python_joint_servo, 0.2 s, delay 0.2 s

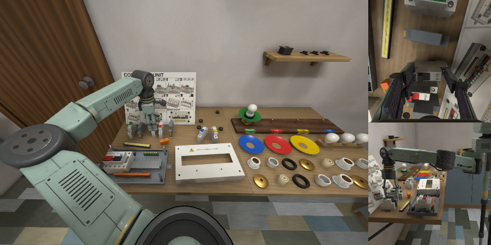R joints -66 104 87 93 76 92 55, 735 171 63, 0 0 -100, 99 14 0, 58. Torso joints 580. Base. Head 0 42. Camera 240 0 516, 74 0 -67, 0 -100 0
arm.servo_j([-1.156, 1.814, 1.519, 1.622, 1.327, 1.606, 0.958])
arm.gripper.move(0.058)
torso.move(0.580)
base.move(0.000, 0.000, 0.000)
head.move(0.001, 0.734)

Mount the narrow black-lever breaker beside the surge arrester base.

arm.servo_j([-1.164, 1.815, 1.517, 1.634, 1.325, 1.605, 0.955])
arm.gripper.move(0.017)
